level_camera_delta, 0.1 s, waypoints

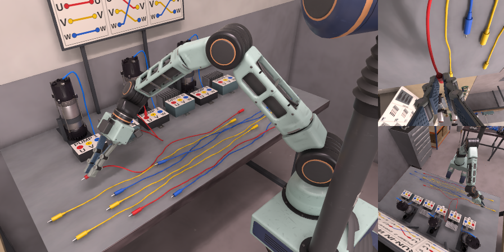R -333 624 686, -54 72 -44, 70 8 -71, 11. Base. Camera 715, -2 56 83, 100 4 0

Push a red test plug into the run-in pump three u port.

R589482585523484495490 B499501500
